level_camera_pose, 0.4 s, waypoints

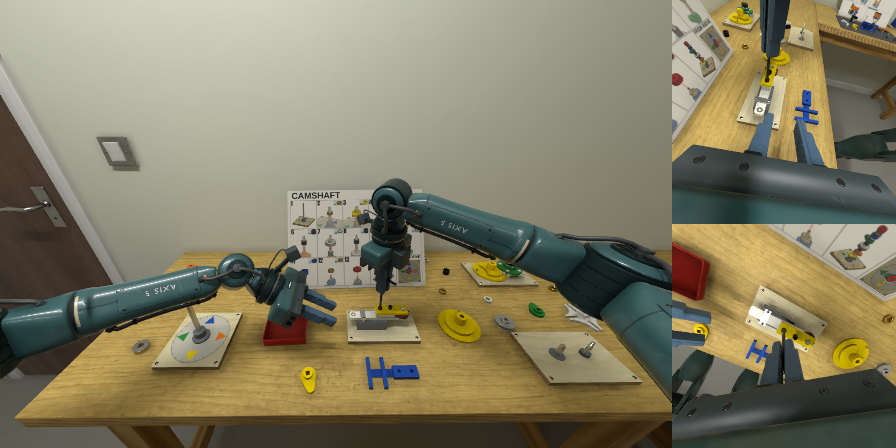R 105 353 381, 1 100 0, 74 -1 67, 4. L -13 386 337, 85 53 1, 1 0 -100, 30. Base. Camera 1311, 0 46 89, 100 0 0
R526588345501600500574499567004 L497596334585553501501500400030 B500500500

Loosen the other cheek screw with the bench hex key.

R526589345502600500545500590000 L497597334
